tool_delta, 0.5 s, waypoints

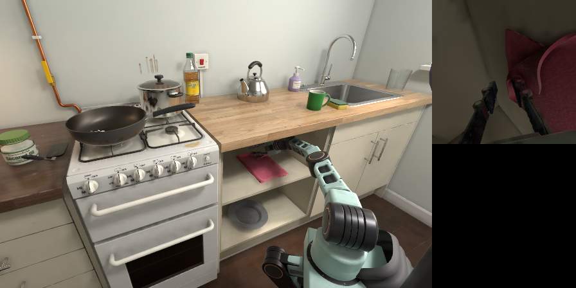R 251 719 1249, -66 52 55, 31 85 -43, 35. Camera 1287, 0 47 88, 100 0 0

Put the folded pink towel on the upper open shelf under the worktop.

R474481445519503524507
